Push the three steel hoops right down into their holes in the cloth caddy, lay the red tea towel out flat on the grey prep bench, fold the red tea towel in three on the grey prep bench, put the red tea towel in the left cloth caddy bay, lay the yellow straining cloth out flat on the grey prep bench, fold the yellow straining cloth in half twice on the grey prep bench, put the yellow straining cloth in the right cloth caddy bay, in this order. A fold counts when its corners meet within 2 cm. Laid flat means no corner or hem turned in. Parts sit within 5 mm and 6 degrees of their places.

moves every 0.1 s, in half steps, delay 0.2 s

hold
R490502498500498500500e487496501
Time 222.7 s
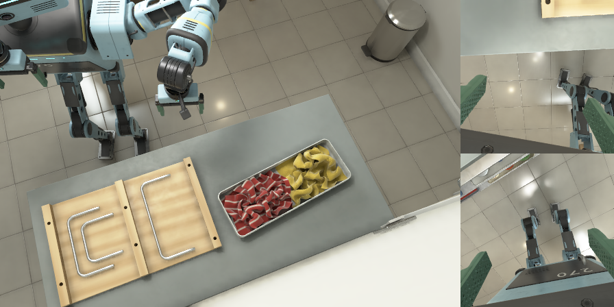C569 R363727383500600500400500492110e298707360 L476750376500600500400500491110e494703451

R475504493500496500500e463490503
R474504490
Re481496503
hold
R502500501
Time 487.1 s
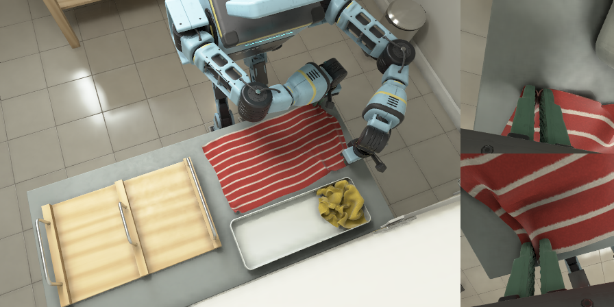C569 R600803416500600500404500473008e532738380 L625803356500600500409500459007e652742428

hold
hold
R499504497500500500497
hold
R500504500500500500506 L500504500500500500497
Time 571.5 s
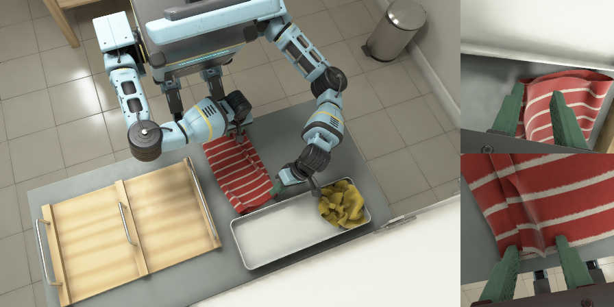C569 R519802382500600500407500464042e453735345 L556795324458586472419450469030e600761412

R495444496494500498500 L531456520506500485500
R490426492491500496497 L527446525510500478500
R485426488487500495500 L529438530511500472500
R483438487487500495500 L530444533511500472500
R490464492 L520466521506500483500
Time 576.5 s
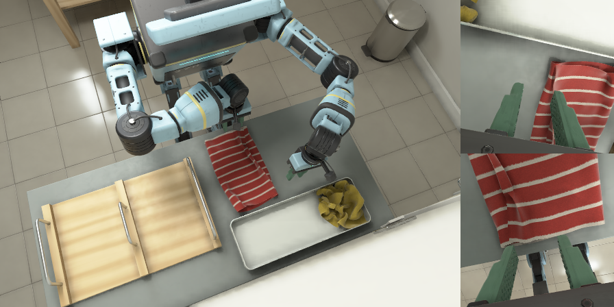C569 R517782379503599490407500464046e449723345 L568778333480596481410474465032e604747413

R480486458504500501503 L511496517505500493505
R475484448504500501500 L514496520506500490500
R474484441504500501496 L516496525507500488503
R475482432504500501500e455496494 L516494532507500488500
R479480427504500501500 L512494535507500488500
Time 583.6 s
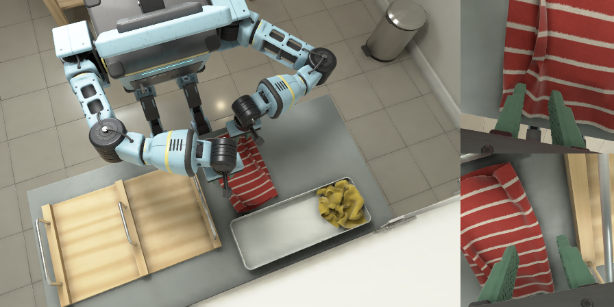C569 R508770328500600500407500464044e433723340 L526794373500600500407500464027e587745419

L500522500
L500516500
L500508500
hold
hold
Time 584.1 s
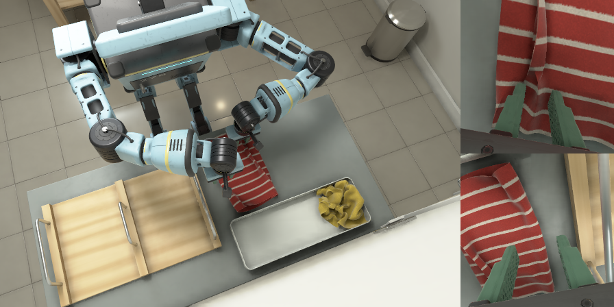C569 R508770328500600500407500464044e433723340 L526800372500600500407500464027e586749419

L500500500500500500487
L500502500
hold
hold
L500500500500500500486
hold
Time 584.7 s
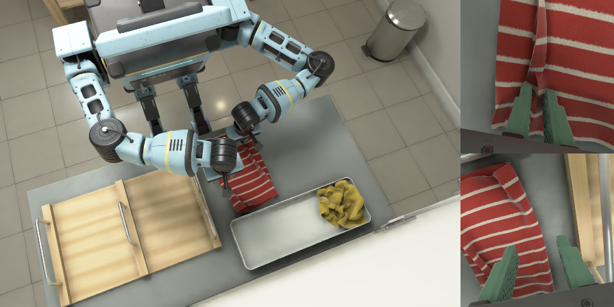C569 R509770328500600500407500464044e433723340 L526801372500600500407500464014e586749419

hold
hold
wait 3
L504496501
L506494502
L509494504
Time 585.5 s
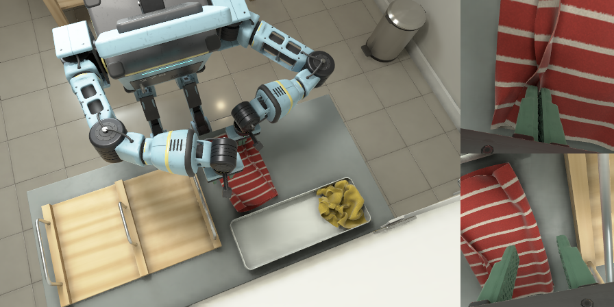C569 R508770328500600500407500464044e433723340 L526801372500600500407500464002e586749419

L513496505
L513498505
L513500505
L509500504
L507500503
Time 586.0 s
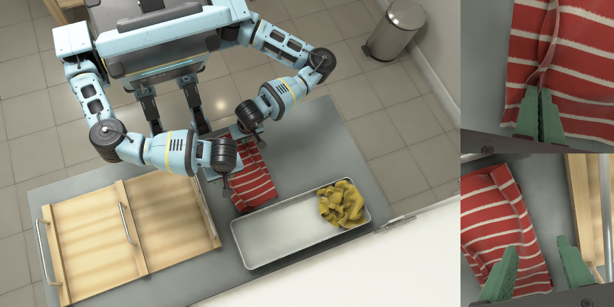C569 R509770328500600500407500464044e433723340 L529799373500600500407500464002e588749422

hold
hold
hold
hold
hold
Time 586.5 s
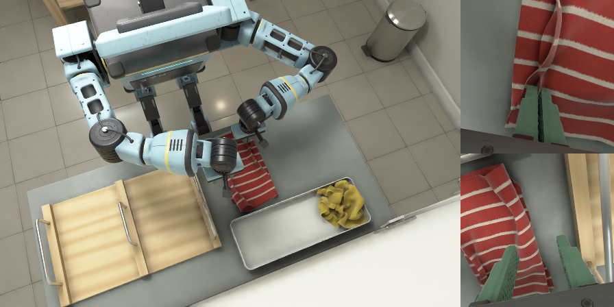C569 R508770328500600500407500464044e433723340 L530799374500600500407500464002e589748424

L496502499
L493502497
L493504495
L493506495
L494506498
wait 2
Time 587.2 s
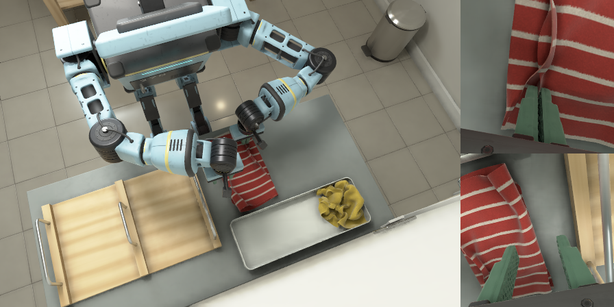C569 R508770328500600500407500464044e433723340 L529800373500600500407500464002e588749422

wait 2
L500500500500500500515
L500500500500500500510
hold
L501500498
hold
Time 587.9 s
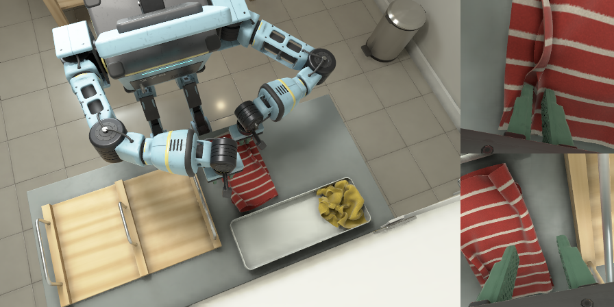C569 R509770328500600500407500464044e433723340 L528801373500600500407500464017e588749422

hold
L500500500500500500505
hold
L500500500500500500510
hold
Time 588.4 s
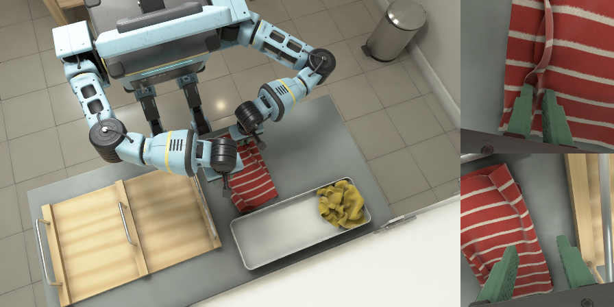C569 R508770328500600500407500464044e433723340 L528801372500600500407500464012e588749422

hold
hold
L500494500
L500484500
L497470501500500500504
L492456503
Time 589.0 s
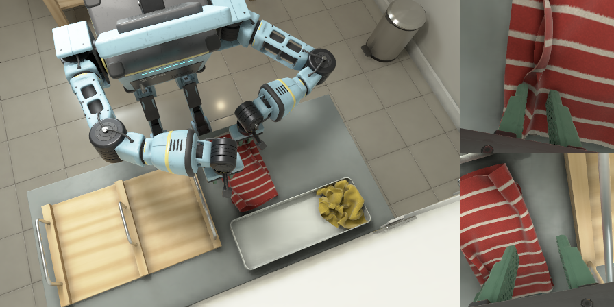C569 R508770328500600500407500464044e433723340 L528800373500600500407500464022e588749422

L486458503e497476486
L478474500
L467482496500500500508
L455478496
L448482497500500500504
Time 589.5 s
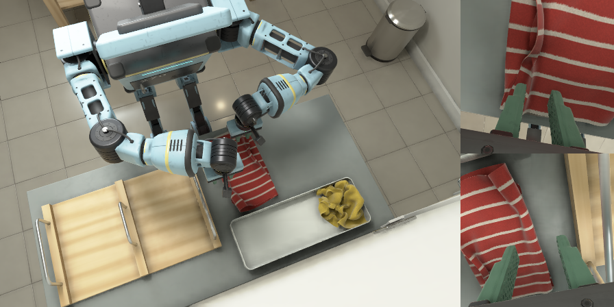C569 R508770328500600500407500464044e433724339 L526791373500600500407500464026e587745419

L444492496
L443502498
L441508499
L444510500500500500504
L458508499e473498470
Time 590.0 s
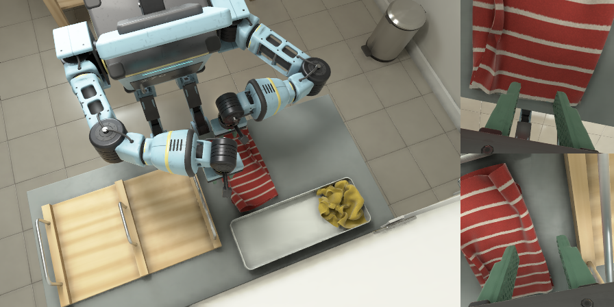C569 R508770328500600500407500464044e433724340 L513788372501600500407500464038e579744407

L475504499
hold
L497502501501500503500
hold
hold
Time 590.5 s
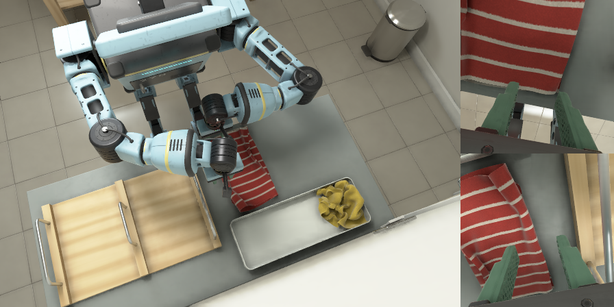C569 R508770328500600500407500464044e433723340 L502790372501600500407501464042e573744400

R502502494500500496500
R504504489502500490500
R509506482502502484500
R511508476502502477500
R513510473503502475500
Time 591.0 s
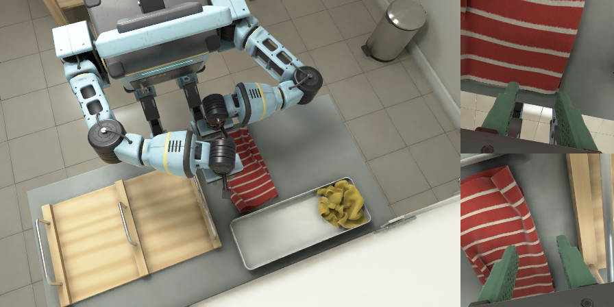C569 R509770327504600500407503464044e431724339 L502790372500600500407500464042e573744400

R513508473503502475500
R512508475502500477500
R512508475502500477500
R512508475503502475500
R512506475503502475500
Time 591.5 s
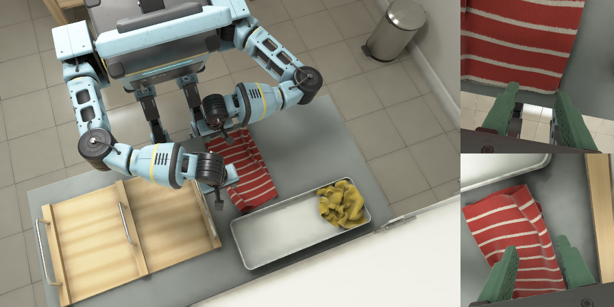C569 R512773320525597502409524466044e424729335 L502790372500600500407500464042e573744400

R512506475503502475500
R512504475502502477500
R510504478501502481500
R508502484501500487500
R503504493500500494500
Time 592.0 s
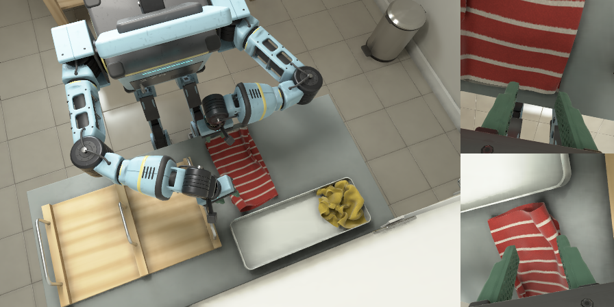C569 R515774314544590504415543468044e417736332 L502790372500600500407500464042e573744400

hold
R500500500
hold
hold
R504502501499500502500 L500500500498500499500
R507506503498500506500 L497502501494500498500
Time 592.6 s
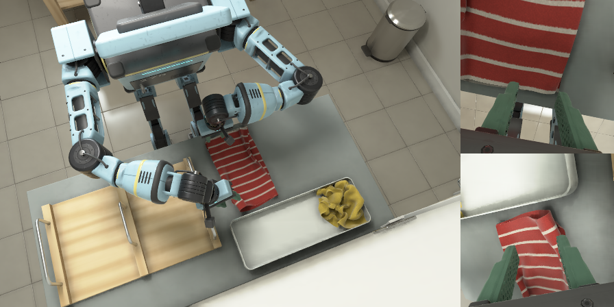C569 R517775311551586504419550469044e416738331 L502790372500600500407500464042e573744400

R511510504496500509500 L497502501493500497500
R513512505494500511500 L498502499491500496500
R513516505492502514500 L499504497489500496500
R515520506491502518500 L497504497485500494500
R517522506490500520500 L497504497485500494500
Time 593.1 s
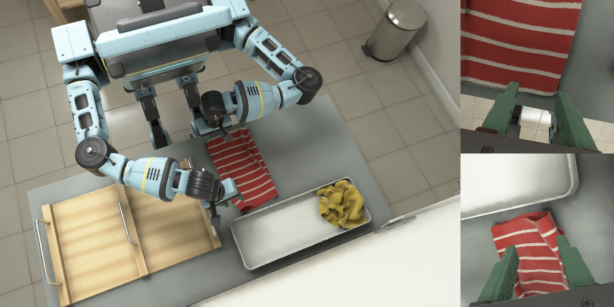C569 R519777312545589501416543467044e420737333 L501790372502600494407500464042e573744400

R517522506491500518500 L498504499485500494500
R515520506491502518500 L498504499485500494500
R513514505489502517500 L498502499487500495500
R509510504494500511500 L498502499491500496500
R507510503
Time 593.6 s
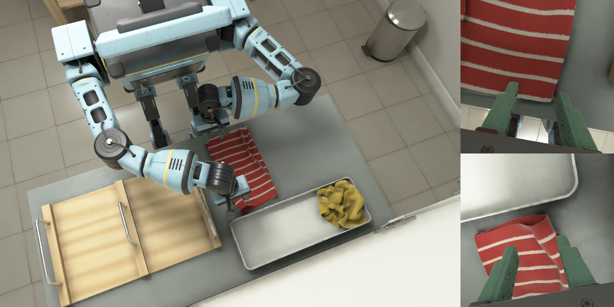C569 R523782313530595494410526466044e432735338 L501791371507598481407500464042e572743398

L498502499
R502502501 L500502500
hold
hold
R504522501489500511500 L500506500
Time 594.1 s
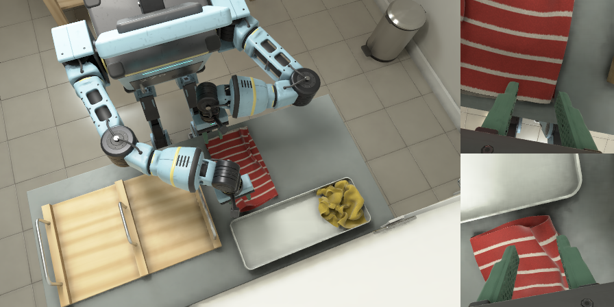C569 R525784314526596491409521465044e436735340 L500792371509597477407500464042e571743398

R507542503479502522500 L498514499
R510548502476502523500 L501522498
R509546499478502517500 L503528499
R503544499 L501530503
R501540498495500502500 L499530504
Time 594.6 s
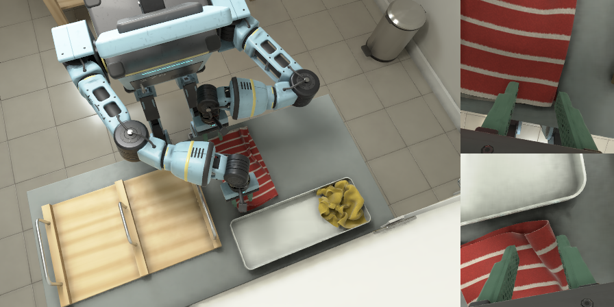C569 R526791314514597480407506464044e444736345 L500794371509597477407500464042e571745398

R499530497 L499524502e502508501
R502520501 L502516501
R502512501 L500508500
R500506500 L498506499
hold
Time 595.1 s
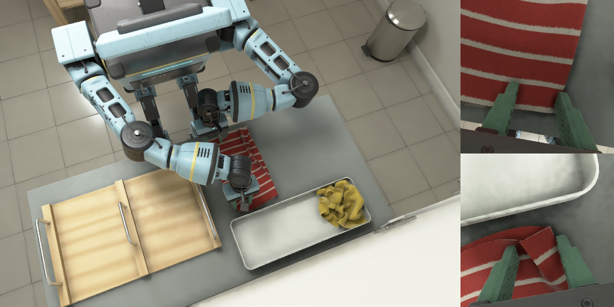C569 R527801314510596474407500464044e446740346 L501802371509597477407500464042e572749399

hold
R500502500502500501494 L501504498502500501494
hold
R502500501500500500500
L500504500500500500497
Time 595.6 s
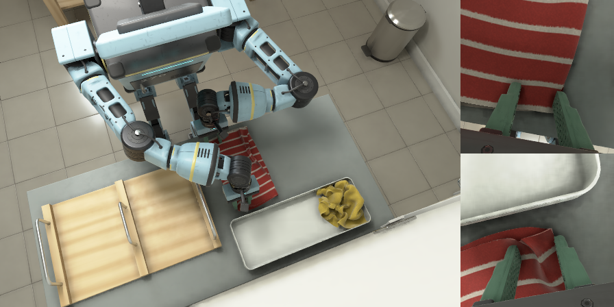C569 R526802314510596474407500464039e447741347 L501802371509597477407500464037e571749398

hold
hold
R500500500500500500494 L500504500499500502494
hold
L500504500500500500500
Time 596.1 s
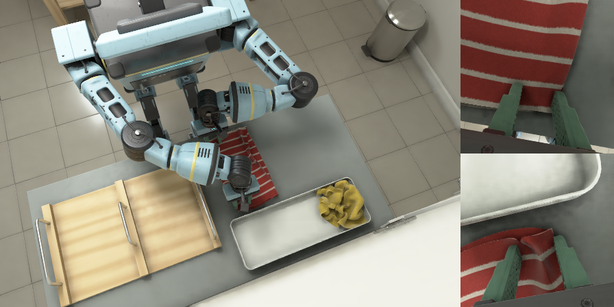C569 R527802314510596474407500465038e447741347 L501802371509597478407501464034e571749398

R501502498500500500497
hold
hold
R500500500500500500494 L500504500500500500494
hold
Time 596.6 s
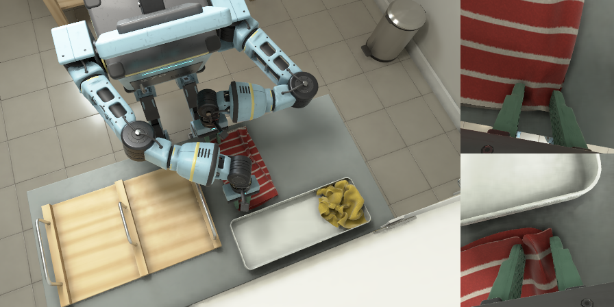C569 R527802314510596474407500465029e447741347 L501802371509597477407500464029e571749398

L500504500500500500497
hold
R501502498500500500494 L500504500500500500494
hold
R500502500500500500497 L500504500501500503497
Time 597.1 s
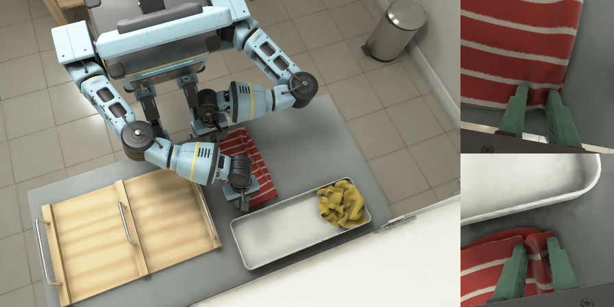C569 R527801314510596474407500465018e447741347 L501802371509597477407500464017e571749398

hold
hold
hold
R501502498500500500494 L500504500500500500495
hold
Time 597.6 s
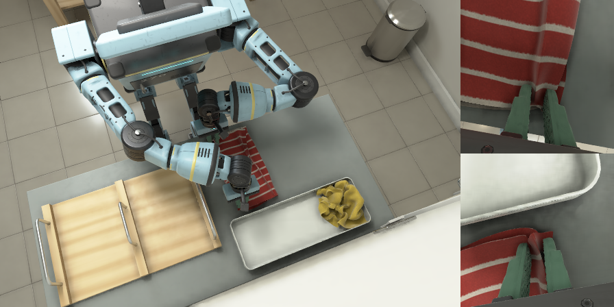C569 R526802314510596474406500465016e447741347 L501802371509597477407500464015e572749399

R501502498500500500497 L500504500500500500497
hold
hold
hold
R500504500500500500497 L500504500502500501497
hold
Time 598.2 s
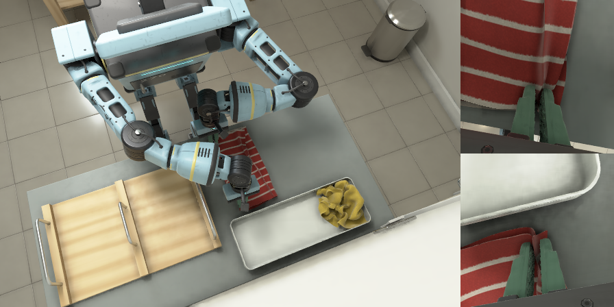C569 R527801314510596474406500465009e447741347 L501802371509597477407500464007e572749399

R501504498
hold
R501504498500500500497 L500504500500502500497
R501504498500500500504
R501506498500500500504
L499504502502500501504
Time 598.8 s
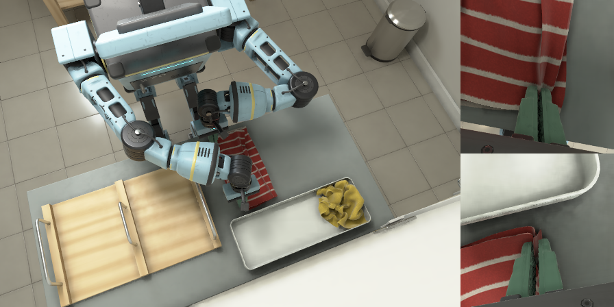C569 R526801314510596474406500465005e447740347 L501802371509597477407500464002e572749399

hold
L500504500
hold
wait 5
Re498514499
hold
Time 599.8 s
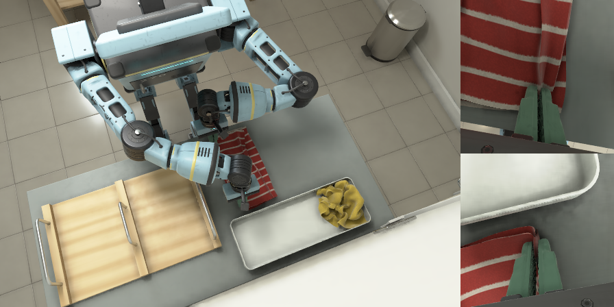C569 R526801314509596474407500465005e447740347 L501802371509597477407500464002e571749399

R501504498e498520499 L502502501
R503498499 L501496503
R503492499 L503488503
R504484501 L504482501
R506478502 L506478502
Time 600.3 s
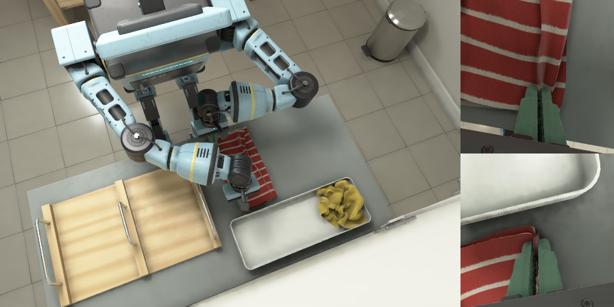C569 R527801314509596474407500465005e447743347 L501801371509597477407500464002e572749399

R507472503 L509472505
R511468504501500498500 L514468508
R517460506500500494500 L520462510
R520456510502500490500 L524458511
R524454509502500488500 L527454513e522464526
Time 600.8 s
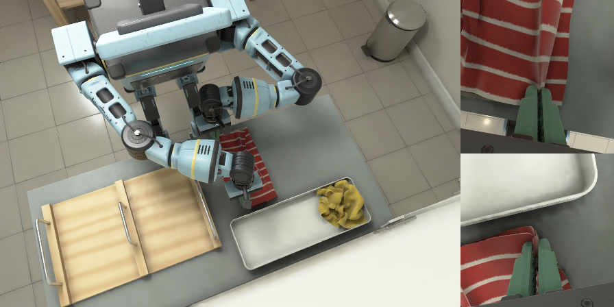C569 R528794315510596474407500464005e448740348 L503794372508597477407500464002e574745400

R525458507501500485500 L529456513
R525462507501500485500 L527458513
R521468506502500490500 L522466509
R517474506500500494500 L518474505
R511482506 L512482502
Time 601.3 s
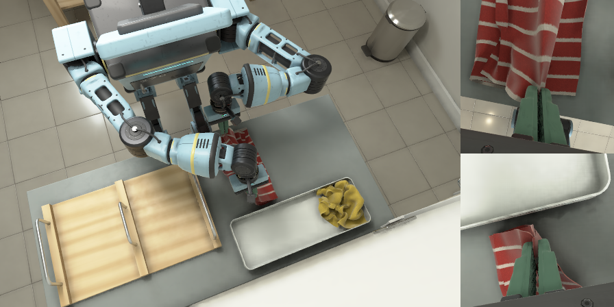C569 R534783317520595476407510464005e448735348 L510784375508597477407500464002e580737407

R505492504 L506490502
R502498501 L500498500
hold
hold
hold
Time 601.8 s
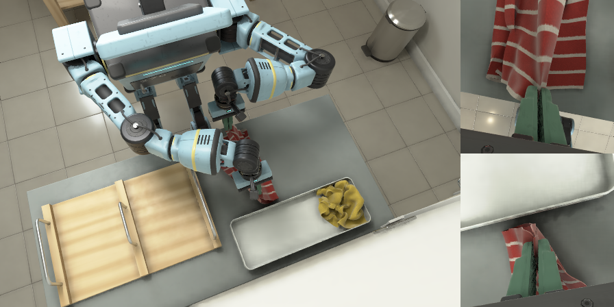C569 R537778319524594476408514465005e449733349 L513778376508597477407500464002e582735410

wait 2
R496508499499500502500 L496508499
R493514497 L491518496
R490522494500500504500 L489524496
R488526493500500506500 L487528495
R488532493499500508500 L486536497
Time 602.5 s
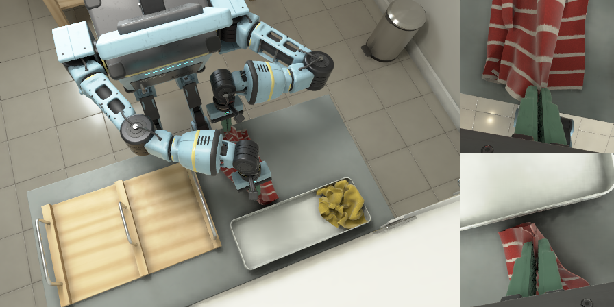C569 R536780318522594476407513464005e449734349 L512781376509597478407500464002e581736409

R486536492499500508500 L486542497
R483536494501500509500 L485540494
R484534492501500509500 L486538492
R488528493500500506500 L488534493
R491524496 L491528496
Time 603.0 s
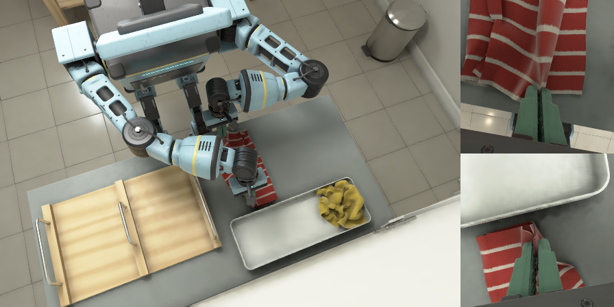C569 R533789317516596476407506464005e449738349 L508790374509597477407500464002e578742405

R493520497 L493522497
R493518497 L494520498
R494514498 L497518497e496504499
R496512499 L498516499
R498510499 L498512499
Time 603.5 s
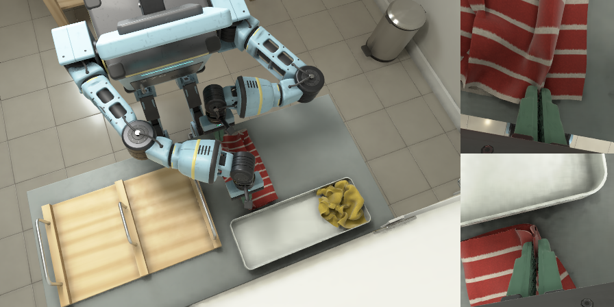C569 R530795316513596476407504464005e448741348 L506798373509597477407500464002e576747403

R498510499 L498510499
R501504498 L498506499
hold
hold
R500500500
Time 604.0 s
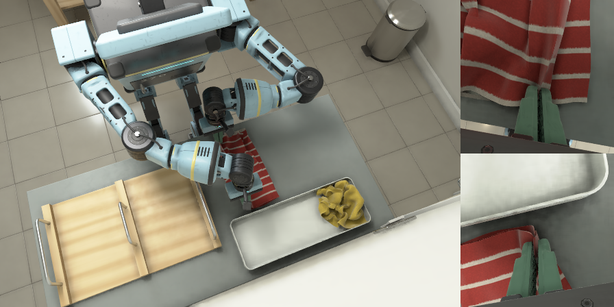C569 R529797315513596476407504464005e447742347 L505800373509597477407500464002e576748403

hold
L500500500500500500515
L498500499500500500506
L494500498500500500512
L494496498
L496490499500500500513
L496478499
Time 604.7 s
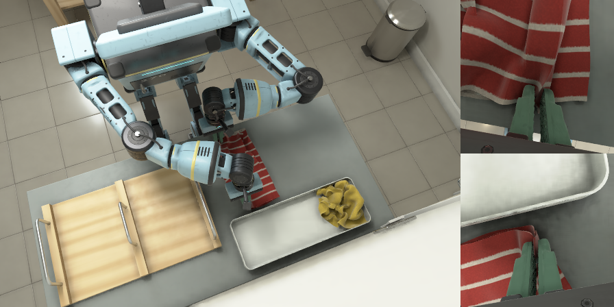C569 R529797315513596476407504464005e447742347 L505801373509597477407500464008e575748402

L494472498500500500511
L491474496501500496500
L491480496503500493503
L491490496503500493500
L495498496
